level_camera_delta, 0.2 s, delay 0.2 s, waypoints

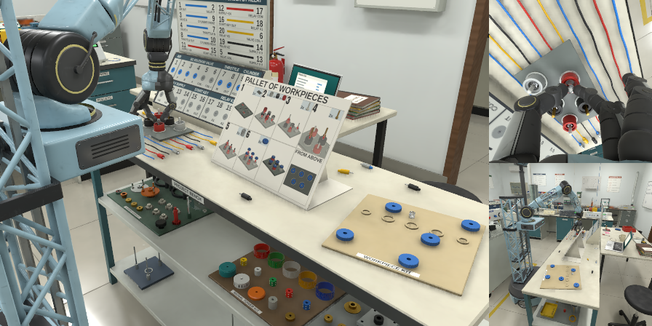R -327 494 1547, -6 100 -1, -99 -6 -13, 8, tips 0 -17 176, 30 100 174, 0 15 178, -30 100 174. Base. Camera 566, 0 41 91, 100 1 0

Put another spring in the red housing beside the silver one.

R500502500500500500492t500506498i500500500m500490497r500500500 B501500500
